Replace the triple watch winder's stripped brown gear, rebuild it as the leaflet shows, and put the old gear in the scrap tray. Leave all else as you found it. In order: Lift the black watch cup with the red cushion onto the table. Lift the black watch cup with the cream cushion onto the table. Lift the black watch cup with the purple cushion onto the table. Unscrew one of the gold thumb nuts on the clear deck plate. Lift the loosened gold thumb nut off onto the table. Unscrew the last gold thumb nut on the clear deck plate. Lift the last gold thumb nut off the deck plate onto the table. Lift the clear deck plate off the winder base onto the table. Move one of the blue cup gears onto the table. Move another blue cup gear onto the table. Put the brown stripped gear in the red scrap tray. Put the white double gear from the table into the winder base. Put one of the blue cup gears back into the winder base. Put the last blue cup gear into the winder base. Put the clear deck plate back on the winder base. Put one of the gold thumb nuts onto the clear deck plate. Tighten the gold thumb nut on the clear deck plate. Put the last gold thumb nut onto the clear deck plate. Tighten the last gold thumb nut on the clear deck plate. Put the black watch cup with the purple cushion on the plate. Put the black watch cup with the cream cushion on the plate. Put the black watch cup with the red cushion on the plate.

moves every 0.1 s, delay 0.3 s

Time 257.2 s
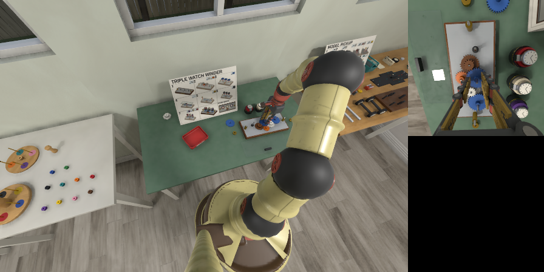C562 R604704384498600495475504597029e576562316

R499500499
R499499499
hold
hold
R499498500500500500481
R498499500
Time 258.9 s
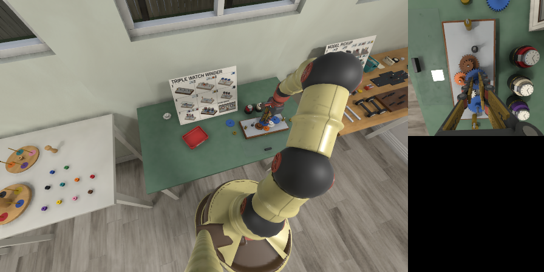C562 R604705384498600496475503597013e576563316

R499496499
R499494499
R499492499
R499492500
R499493500
R500493499
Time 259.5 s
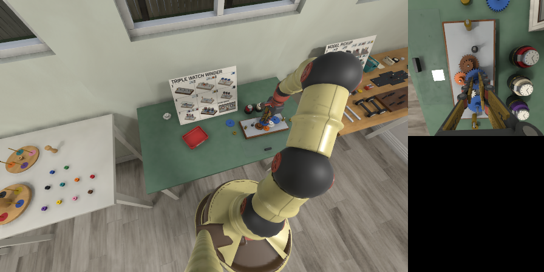C562 R604705384498600496475504597013e576563316

R500493499
R499492500
R499493500
R499493500
R499493499
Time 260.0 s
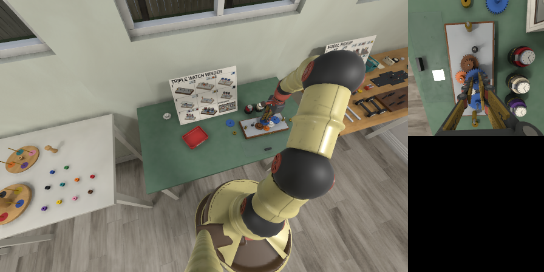C562 R604702384498600495475504597013e576562315

R499493499
R499493499
R500493499
R500492499
R499492498
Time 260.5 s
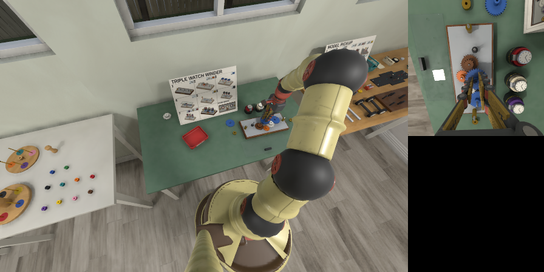C562 R604699385498600495475504597013e575560314

R499492498
R500493499
R500492499
R500492500
hold
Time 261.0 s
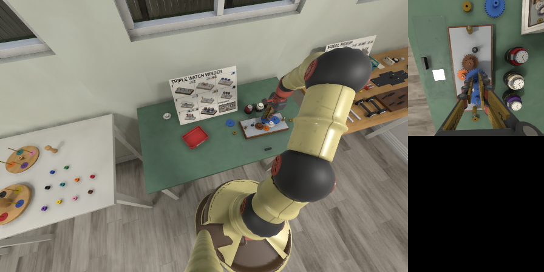C562 R604696384498600496475504597013e574559313

hold
hold
R497496499
R495494498
R489492497
R483493495
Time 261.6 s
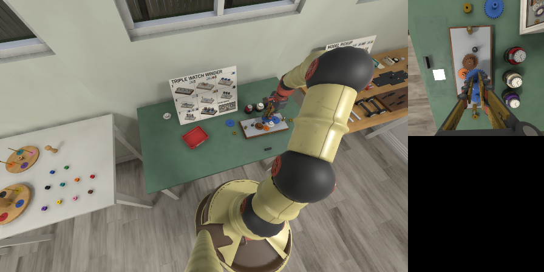C562 R604694385498600496475504597013e574558312

R473495494
R464497493
R459497493
R458497493
R459498493
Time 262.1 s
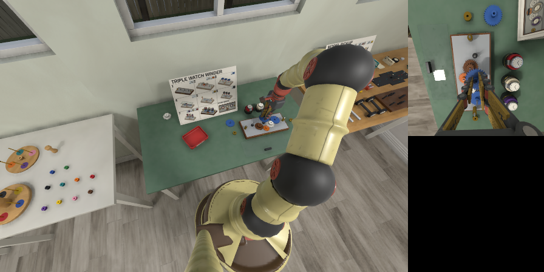C562 R598692383498600496475504597013e571555310

R458500492
R458499492
R458499491
R458498492
R457500492
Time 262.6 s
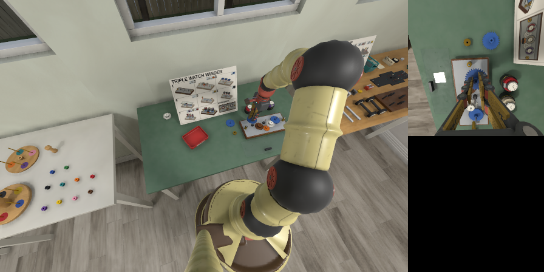C562 R578692381499600496475504597013e561552307

R457500493
R457500491
R458499490
R459500490
R464504492
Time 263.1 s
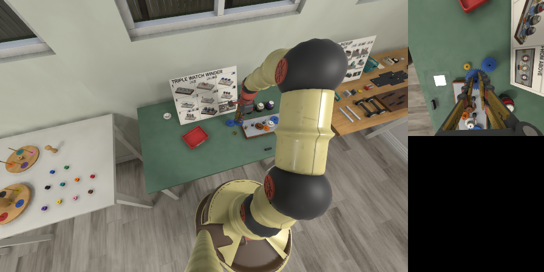C562 R556692377499600496475504597013e552550305

R472511494
R484521497
R494528499
R500530499
R501525500
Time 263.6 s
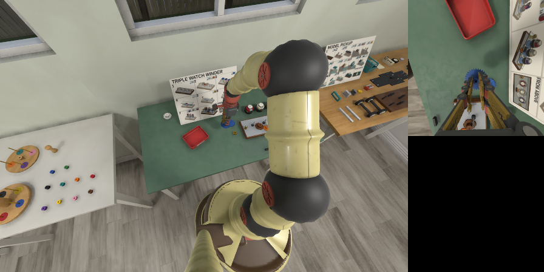C562 R537695374499600496475504597013e544550304

R501520498
R500514498501500500500
R501509499
R501505500
hold
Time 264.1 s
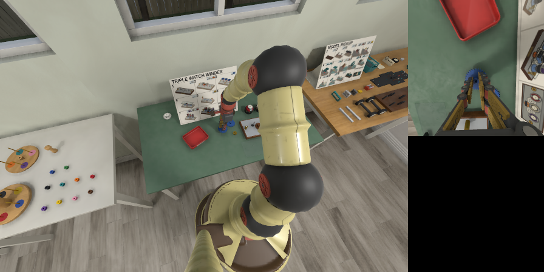C562 R535709373498600495475504597013e542557312

R501500499
hold
hold
hold
R502499499
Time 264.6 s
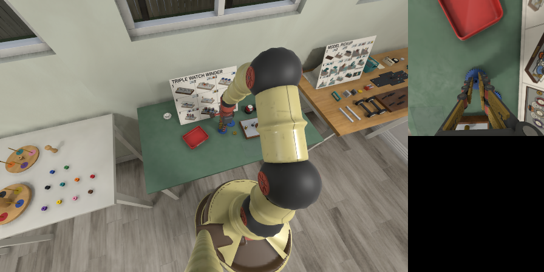C562 R535712373498600496475504597013e542559314

R503499499
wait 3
R501499499
R500500500
hold
R501501499
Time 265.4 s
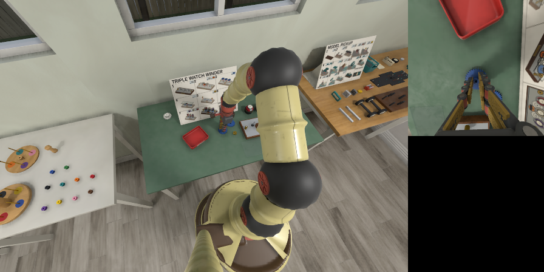C562 R536712373498600496475504597013e542559314

hold
R501501498
hold
R500500499
hold
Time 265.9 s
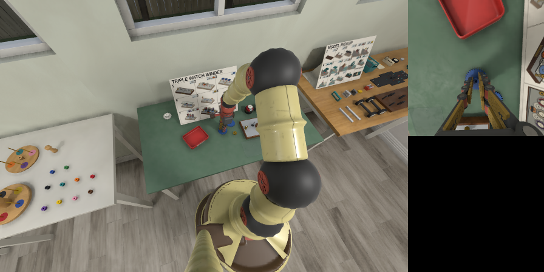C562 R536713373498600496475504597013e542560314

R501500499
R501500499
R501500499
R501498499
hold
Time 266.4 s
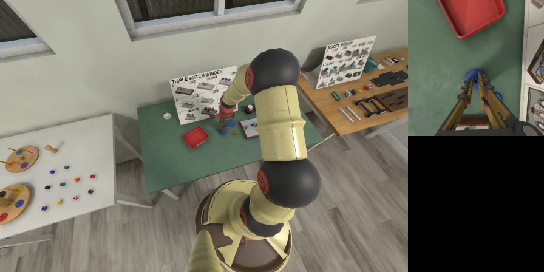C562 R536714373498600496475504597013e542560315

hold
hold
hold
hold
R501498500500500500529
R500497500
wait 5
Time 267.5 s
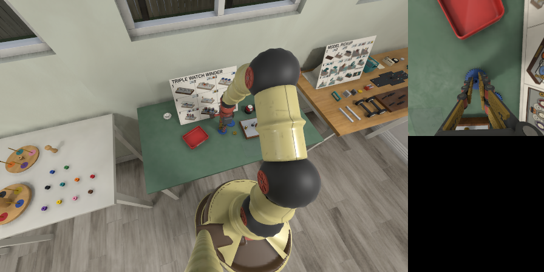C562 R535713373499600496475504597015e541560315

hold
hold
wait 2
R501495499
R501490498
R501482498
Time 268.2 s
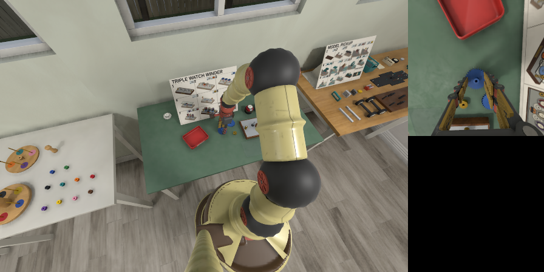C562 R535713373499600496475504597042e542560315

R501475498
R501467500
R502462500
R508464500
R517471500
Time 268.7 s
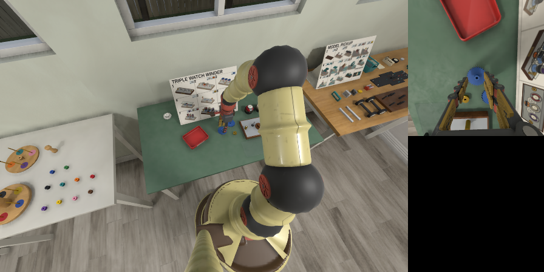C562 R536706373499600496475504597042e542557311

R529483501
R539492502
R545498501
R546497502
R546496501
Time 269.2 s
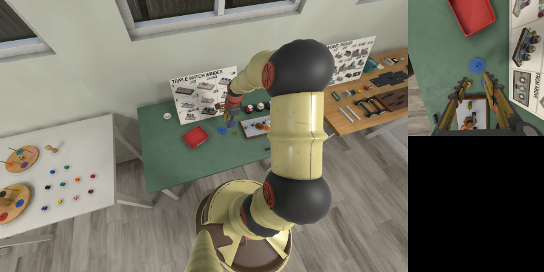C562 R543693374498600496475503597042e546549303

R546494501
R546494501
R546495501
R545496503
R544496505
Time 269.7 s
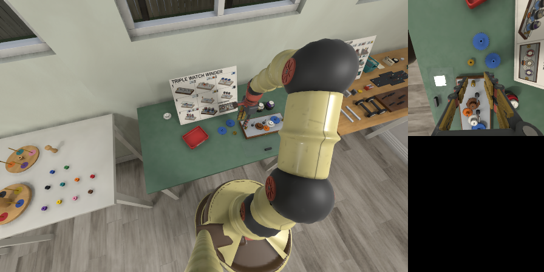C562 R566692375498600496475504597042e555549303

R542495504
R540497502
R533503501
R524511501
R511518501
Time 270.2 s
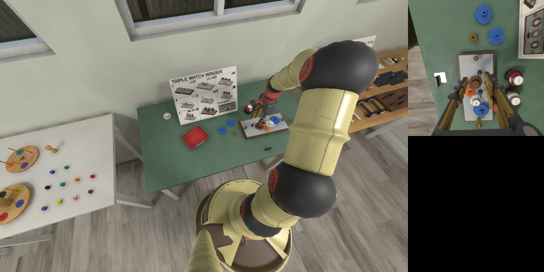C562 R588690377498600496475504597042e565550304

R503521500
R499519500
R499515499
R499510499
R499505499
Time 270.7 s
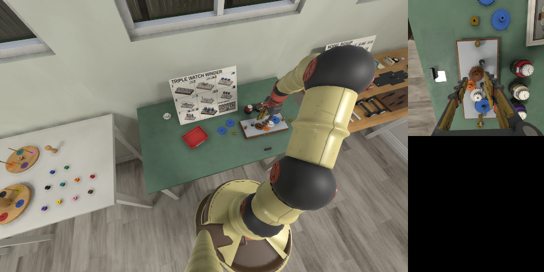C562 R596698377498600495475504597042e570555308

R499502499
hold
hold
hold
hold
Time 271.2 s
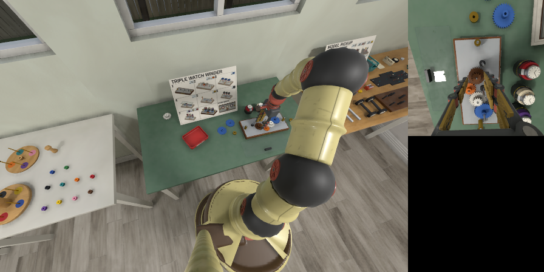C562 R596702377498600496475504597042e571558311

hold
R498498499
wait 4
R499500499
R499502499
R500503499
R500503500
R501502499
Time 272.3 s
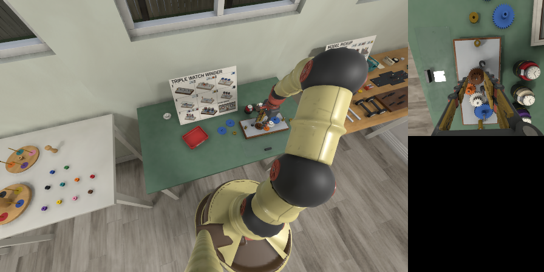C562 R596702378498600496475504597042e571558311

R500503499
R500502499
R499503499
R499502499
R499503499
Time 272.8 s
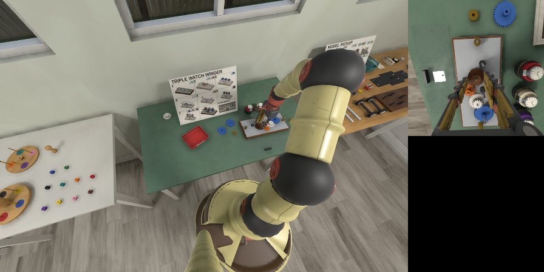C562 R596705378498600496475504597042e572559312

hold
hold
R499498499
hold
hold
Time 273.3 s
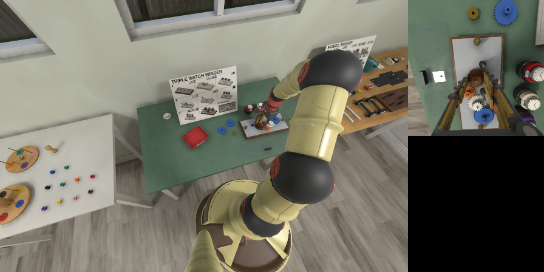C562 R596707378498600496475504597042e572560314

R499498499500500500478
hold
hold
hold
hold
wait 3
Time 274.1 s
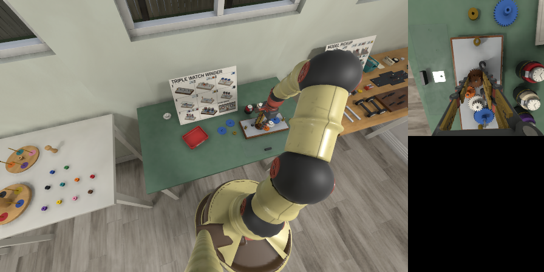C562 R596707378498600496475504597034e572560314

hold
R499498499501500500495
hold
hold
hold
hold
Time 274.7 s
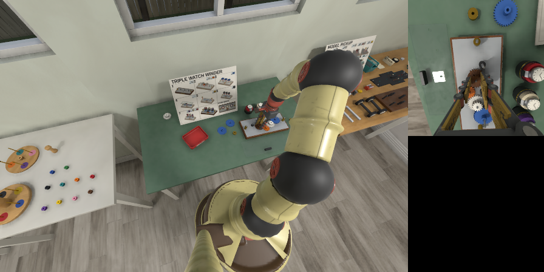C562 R596707378498600496475503597024e572560313

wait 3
R500496498
R500494498
R499493499
R499494499
R499494499
R499494499
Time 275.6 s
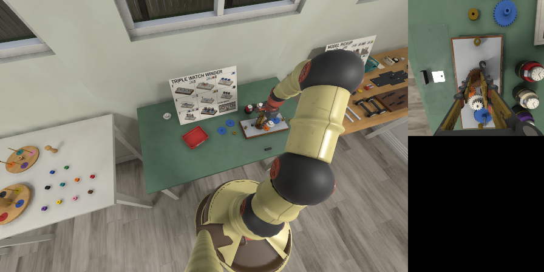C562 R596706378498600496475503597024e572560313

R499493499
R499493499
R500493499
R500494499
R500494499
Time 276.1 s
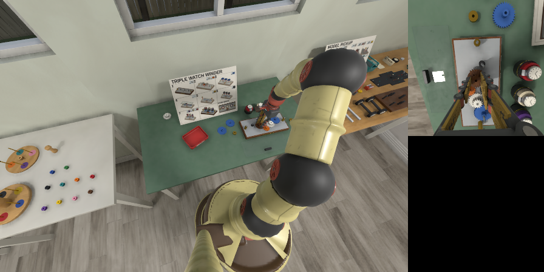C562 R596703378498600496475503597024e571559312

R499493499
R499493499
R499493499
R499494499
R499495499
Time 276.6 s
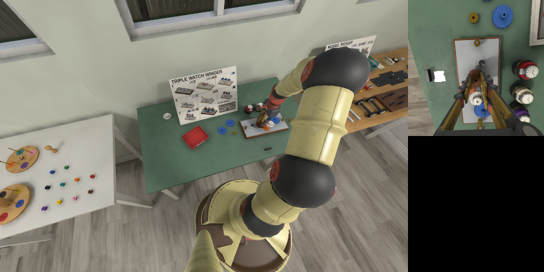C562 R596701378498600496475503597024e571557310

hold
hold
hold
R499494499
R499488499
R498481499
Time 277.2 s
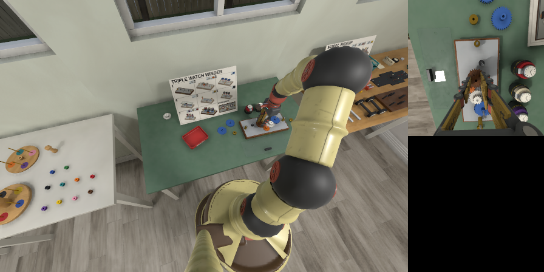C562 R596699378498600496475503597024e571556310

R495477497499500500500
R482481496
R468488494
R455495490
R450496488
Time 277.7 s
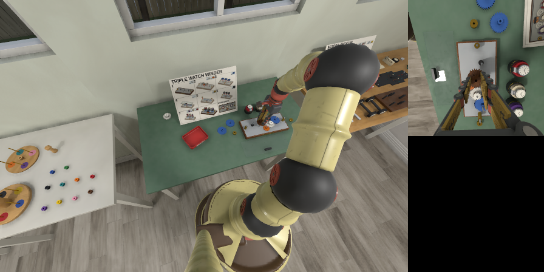C562 R594692377498600496475503597024e569553307

R448498486
R448499487
R447499489
R446498490
R446499491
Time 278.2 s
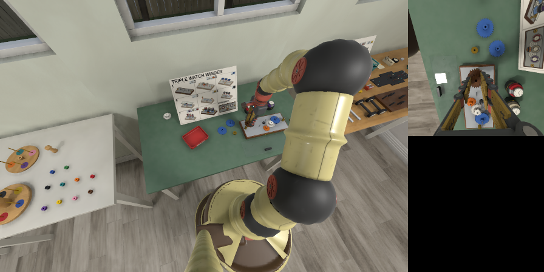C562 R572691373499600496476504597024e559549302

R448500491
R449502492
R450502492
R448501491
R447500491
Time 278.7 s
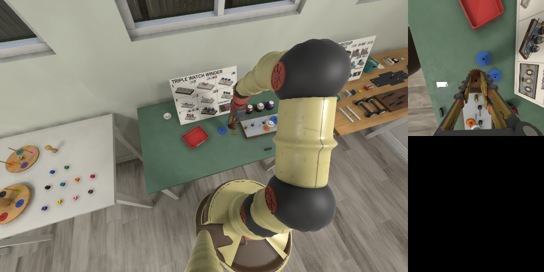C562 R546691369499600496476504597024e548547299

R447498492
R448498493
R448499493
R448501492
R450502491
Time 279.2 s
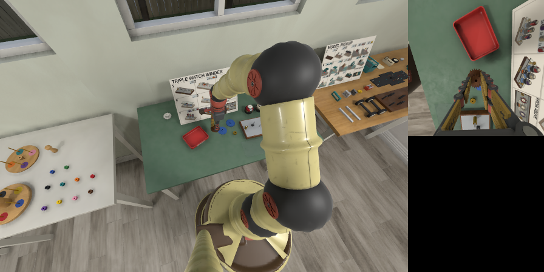C562 R519692365500600496476504597024e537547298

R455505491
R468514493
R482524496
R495530498
R501529499
